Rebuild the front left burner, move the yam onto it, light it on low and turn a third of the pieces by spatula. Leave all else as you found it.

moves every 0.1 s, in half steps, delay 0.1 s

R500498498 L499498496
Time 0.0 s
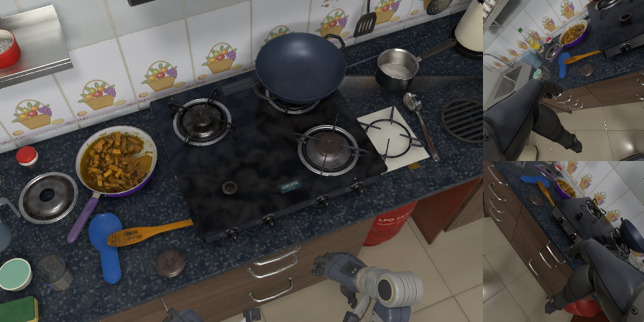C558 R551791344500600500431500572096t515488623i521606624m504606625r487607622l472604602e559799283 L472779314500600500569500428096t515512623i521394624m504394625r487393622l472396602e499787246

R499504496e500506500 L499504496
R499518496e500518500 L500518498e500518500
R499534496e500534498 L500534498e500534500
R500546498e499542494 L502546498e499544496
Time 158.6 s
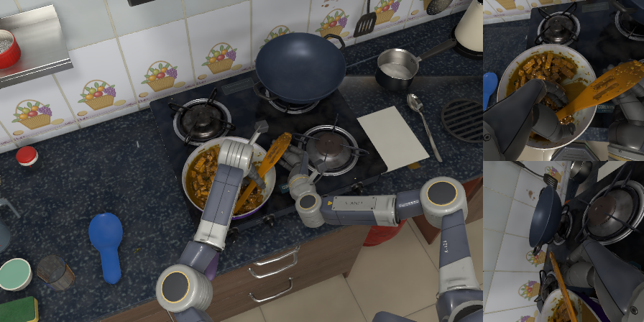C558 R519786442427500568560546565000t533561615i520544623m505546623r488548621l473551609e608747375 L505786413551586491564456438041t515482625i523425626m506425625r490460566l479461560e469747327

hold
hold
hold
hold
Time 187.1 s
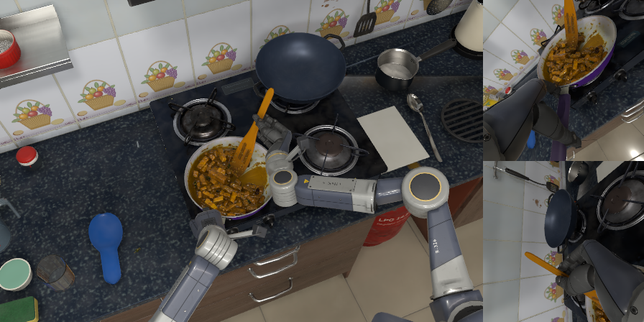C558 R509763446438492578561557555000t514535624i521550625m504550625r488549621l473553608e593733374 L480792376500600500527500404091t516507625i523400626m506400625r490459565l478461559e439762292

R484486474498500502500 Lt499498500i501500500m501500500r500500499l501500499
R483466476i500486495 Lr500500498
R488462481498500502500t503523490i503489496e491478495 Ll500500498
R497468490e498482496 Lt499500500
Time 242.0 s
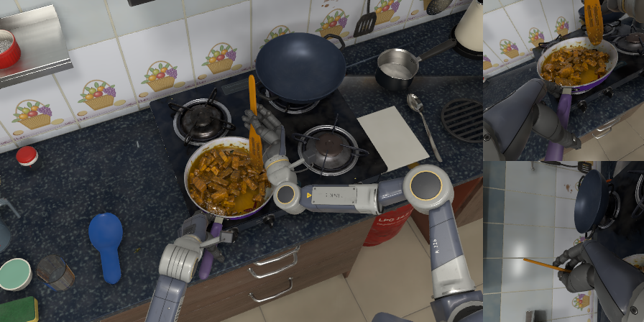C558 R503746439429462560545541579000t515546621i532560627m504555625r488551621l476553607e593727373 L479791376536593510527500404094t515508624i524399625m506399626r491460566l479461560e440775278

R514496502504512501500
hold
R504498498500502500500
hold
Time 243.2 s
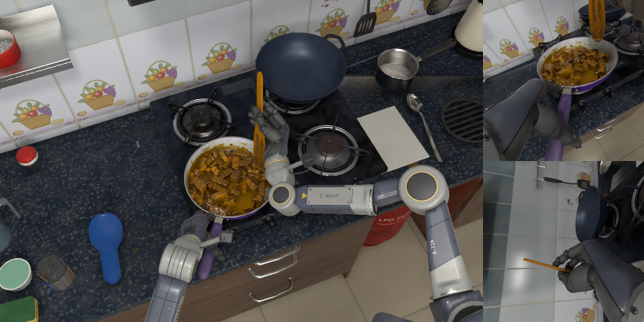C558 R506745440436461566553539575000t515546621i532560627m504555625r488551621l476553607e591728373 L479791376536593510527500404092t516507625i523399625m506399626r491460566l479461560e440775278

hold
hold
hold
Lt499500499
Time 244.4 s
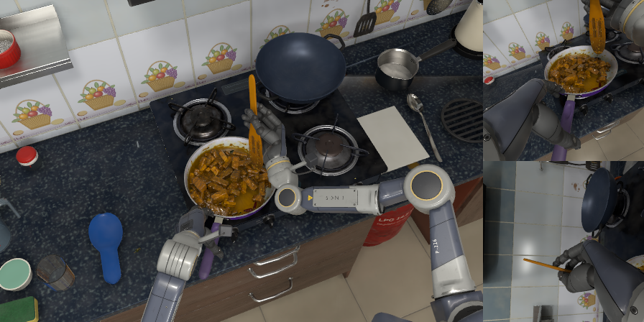C558 R502743437427456552539535585000t515546621i532560627m504555625r488551621l476553607e595728373 L479779375537592513532500405093t514507624i524399625m506399626r491460566l479461560e438769280

R484490482509474505500 L481428523508504469500
R485492480508474503500 L479436527508504465500
R487492479510476503500 L479438527508506465500
R488492481511476505500 L481440527510506464500
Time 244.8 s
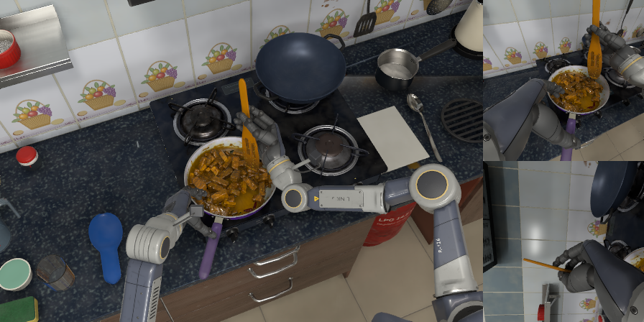C558 R497741432419450532518530594000t515546621i532560627m504555625r488551621l476553607e598729374 L475761381560579515528497404093t514507624i523399625m506399626r491460566l479461560e438765286

R488492483509474505500 L481440527510504464500
R488492481508474503500 L483440524508504465500e510492529
R489492479510476503500 L483438524508504465500e510488531
R491492479511476505500 L488440530510504464500e513488535
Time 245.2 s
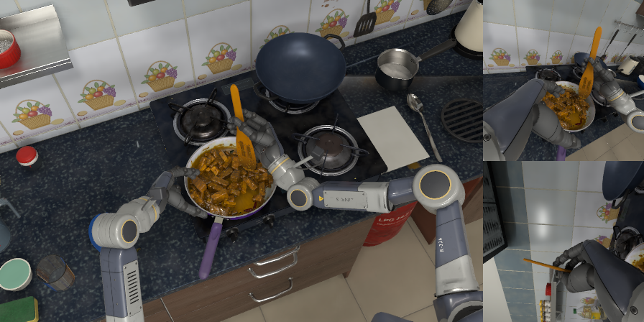C558 R494740428417446515502524597000t515546621i532560627m504555625r488551621l476553607e600730374 L472749386577562516524496403093t514507624i523399625m506399626r491460566l479461560e439765290

R491494479509476505500 L492446535509504462500e515488540
R491494479508474503500 L497448539508504465500
R491494481508474503500 L503452540508504465500
R493494481508476503500 L510456543508506465500
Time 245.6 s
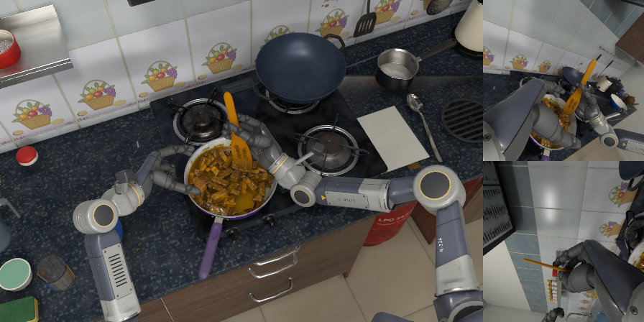C558 R491738423418444495483517597000t515546621i532560627m504555625r488551621l476553607e601731374 L469735394591538516519496402093t514507624i523399625m506399626r491460566l479461560e442762298

R493492479511476505500 L514460549508504465500
R493492479511476505500 L521462552510504464500
R493494479508474503500 L525466553510504464500
R495492478508474503500e486516502 L526470547506504469500
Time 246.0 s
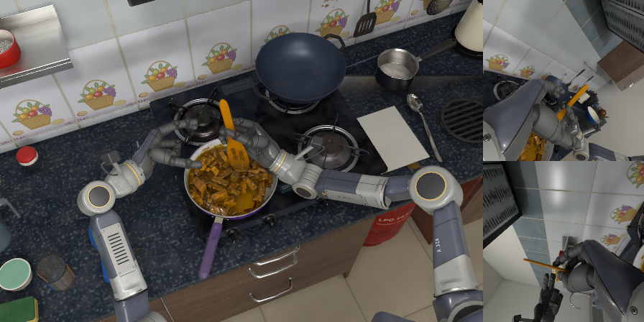C558 R489737418422442477465510593000t515546621i532560627m504555625r488551621l476553607e599732374 L472726405598511514514498401093t514507624i523399625m506399626r491460566l479461560e449761308

R495492480511476505500 L523474537505502473500
R498496484508480503500 L515482520504500483500
R496496484506482501500e484514500 L505492505
R498496488504488501500e490512499
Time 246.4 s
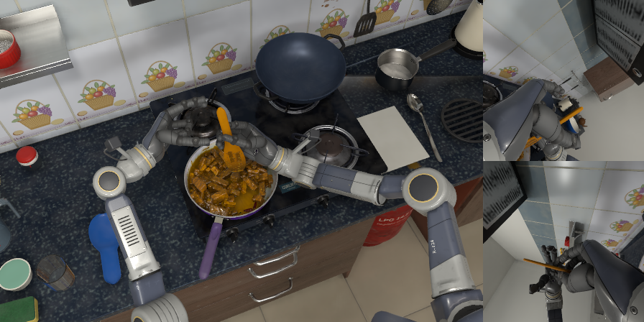C558 R488737414429442459449503586000t515546621i532560627m504555626r488551621l476553607e596734374 L476720414599492512512500401093t514507624i523399625m506399626r491460566l479461560e456759316

R501498494 L501498496500500500500
hold
hold
hold
hold
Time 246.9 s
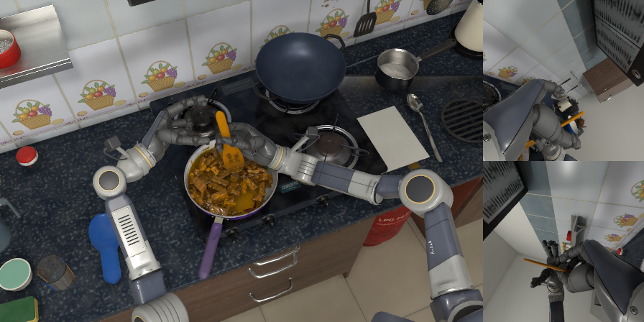C558 R488736413432443455444501583000t515546621i532560627m504555626r488551621l476553607e595735374 L476719414599491512512500401093t514507624i523399625m506399626r491460566l479461560e456759316

hold
R501498496 L501498494
hold
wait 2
L514498498t501492501i500506500m500505500
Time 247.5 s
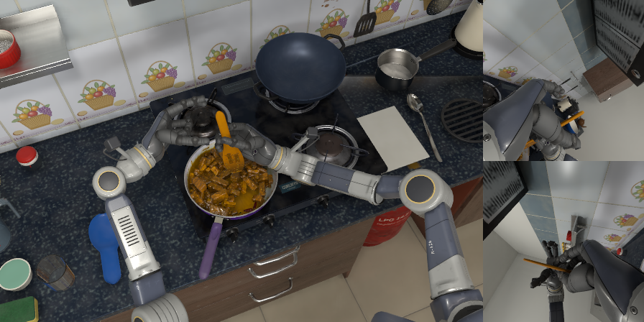C558 R488736413432443455444501583000t515546621i532560627m504555626r488551621l476553607e595735374 L476719413599491512512500401093t514507624i523399625m506399626r491460566l479461560e456759316

L524498499t501486501i500512500m500511500
L532496498t500487500i500512500m500511500
L536494499t500490500i500511500m500512500
L536496499t500490500i500512500m500512500
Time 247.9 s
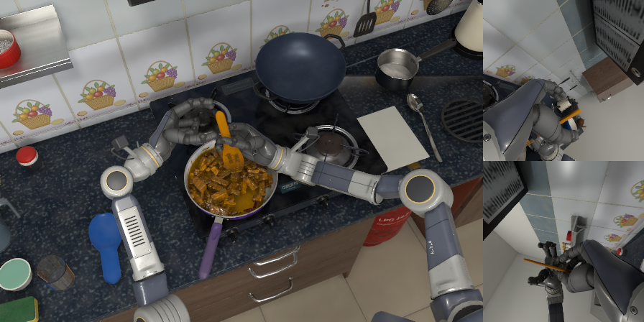C558 R488736413432443455444501583000t515546621i532560627m504555626r488551621l476553607e595735374 L482719414599491512512500401066t515493625i523413625m506411626r491460566l479461560e457762316

L530496500t500489500i500511500m500512500
L520496499t500490500i500512500m500512500
L514496500t500491500i500512500m500513500e500494502
Lt500491500i500507500m500511500
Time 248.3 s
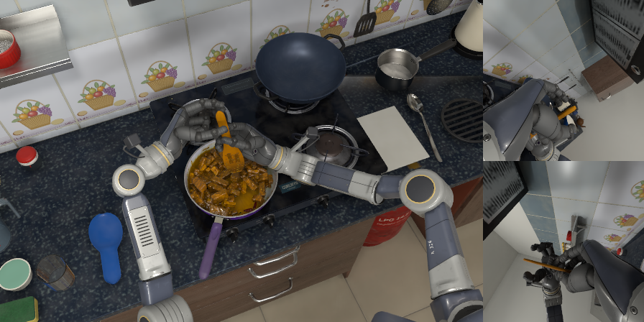C558 R488736413432443455444501583000t515546621i532560627m504555626r488551621l476553607e595735374 L487718414599491512512499401038t515481625i523428626m506427626r491460566l479461560e457763316

Lt500491500i500506500m500506500
Lt500496500m500503500
Lt500499499m500502499
Lt500496500i500504500m500504500
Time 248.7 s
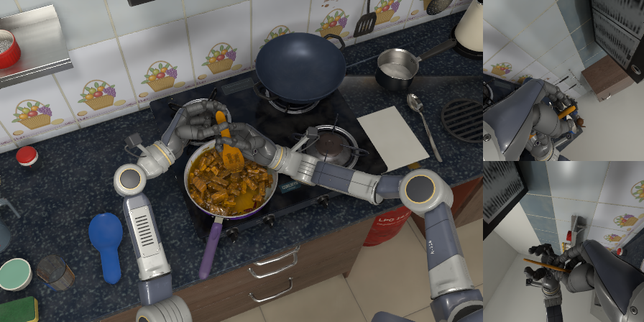C558 R488736413432443455444501583000t515546621i532560627m504555626r488551621l476553607e595735374 L487718414599491512512500401025t515474625i523434626m506434626r491460566l479461560e457762316

Lt500495500i500506500m500505500
Li500506500m500505500
Lt500495500i500506500m500506500
Lt500495500i500506500m500505500
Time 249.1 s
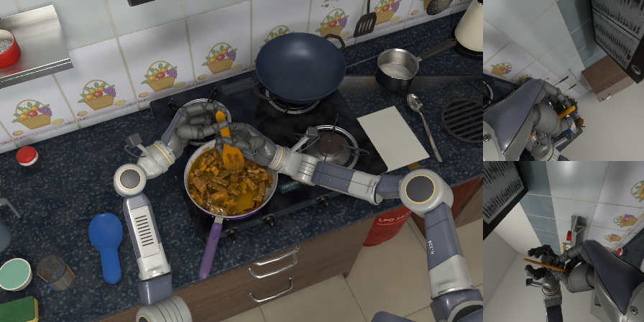C558 R488736413432443455444501583000t515546621i532560627m504555626r488551621l476553607e595735374 L487718414599491512512500401015t515469625i523440626m506439625r491460566l479461560e457762316

Lt500495500i500506500m500505500
Lt500494500i500507500m500506500
Lt500494500m500505500
Lt500498499i500503499m500501499
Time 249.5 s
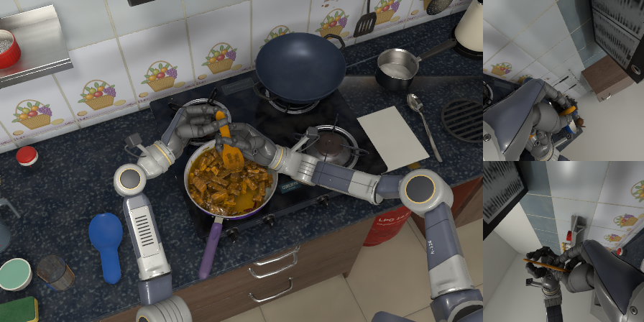C558 R488736413432443455444501583000t515546621i532560627m504555626r488551621l476553607e595735374 L487718414599491512512500401003t515464625i524446627m506446626r491460566l479461560e457762316

Lt501490496i499506497m500504497r500500499l500500499
Lt501482493i498509496m499507496r500500497l500500497
Lt502477491i497511495m499509495l501500497
Lt502479491r499500497
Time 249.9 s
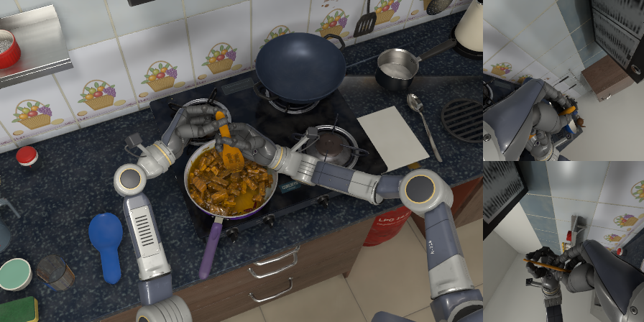C558 R488736413432443455444501583000t515546621i532560627m504555626r488551621l476553607e595735374 L487718414599491512512500401001t515463624i524447626m506447625r491460564l479461558e457762316

Lt502479491i497512495m500509495r499500497l501499498
Ll500500498
Rt502517492i495490498 Lm499509496r500500497l500500498
Rt501506497i498497499l500499500 Lr500499497l500500498
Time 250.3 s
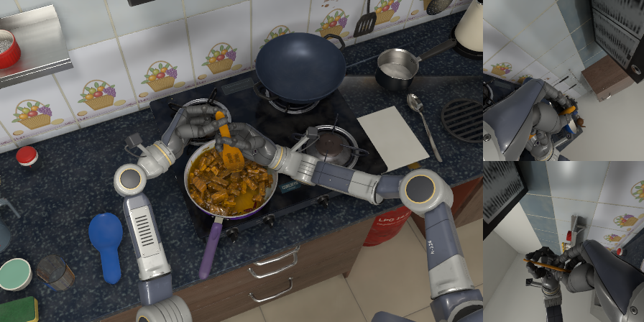C558 R488736413432443455444501583000t515546621i532560627m504555626r488551621l476553607e595735374 L487718414599491512512500401000t516462624i525448626m507447625r490460561l479460555e457763316

Rt500499500i500501500m500501500r500501500l500501500
Rt500498500i501502500m500503500r500503500l500502500 Lt502479492r500499497l500499498
Rt500497500i501503499m500504500r500504500l500503500
Rt500496500i501504499m500505500r500505500l500503500
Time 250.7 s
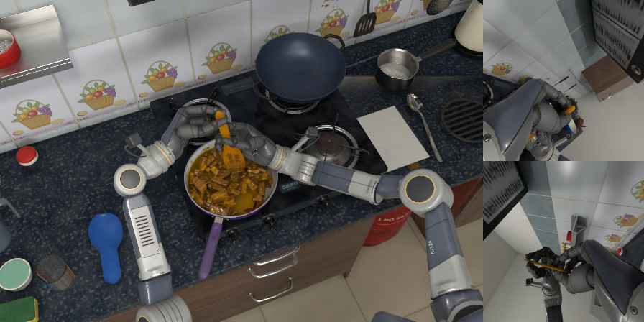C558 R488736413432443455444501583001t514544621i533562628m504557625r488553621l476555608e595735374 L487718414599491512512499401000t515463624i525448626m506447625r490459558l478460553e457762316

Rt500485502i496512499m500511500r500515500l499509501 Lt503478491r500499499l500499499
Rt500476503i495515499m500517500r500517500l498521501
Rt501476502i494515499m500515500r500520500l497523502
Rt501484501i494508499m500513500r500515500
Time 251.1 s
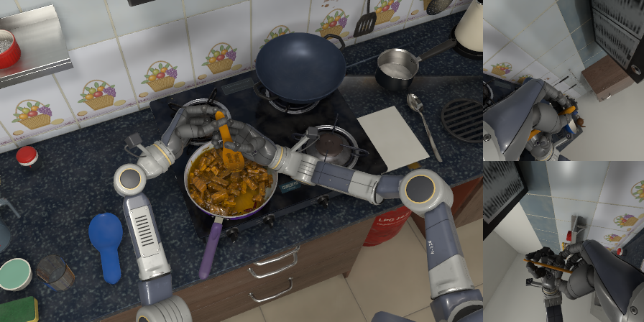C558 R488736413432443455444501583032t514526624i529575626m504571625r488569621l475570609e595735374 L487718414599491512512500401000t515463624i525448626m506447625r490458556l478459552e457762316

Rt500492500l498508500
Rt500496500i495500500
hold
hold
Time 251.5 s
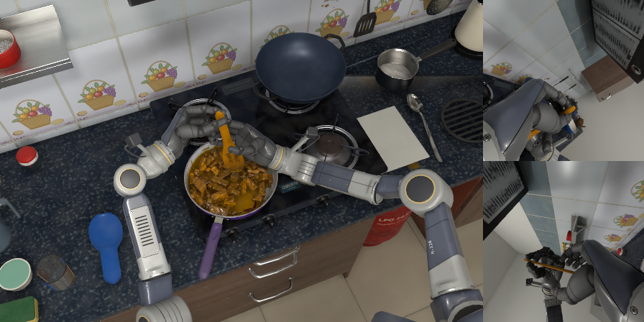C558 R488736413432443455444501583052t515514624i523581626m504581626r488581621l472583609e595735374 L487718414599491512512500401000t515463624i525448626m506447625r490458556l478458551e457762316

hold
Li495512495r500499499l500500499
hold
hold
hold
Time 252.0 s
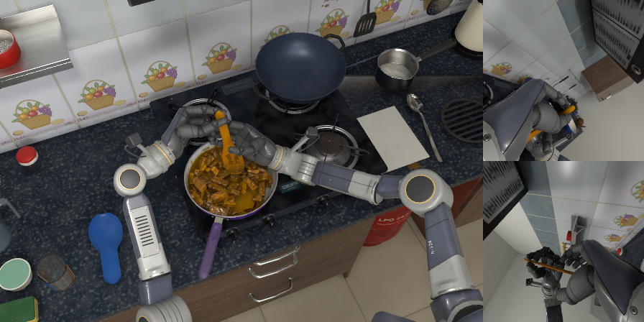C558 R488736413432443455444501583052t515513624i521580626m504581625r488581621l472583609e595735374 L487718414599491512512500401000t515462624i523447626m506447625r490457556l478458551e457762316

Re506524503
R501498496e515536504
Re515542504 L504500498
Re514546502 Le502498504
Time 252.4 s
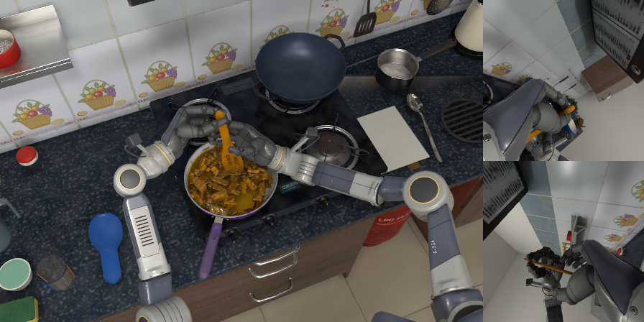C558 R488736412432443455444501583052t515513624i521580626m504581625r488581621l472583609e597739375 L487718414599491512512500401000t515462624i523447626m505447625r490457556l478458551e457762316

Re512546500
Re508544499
Re506542497
R504496498501504496500
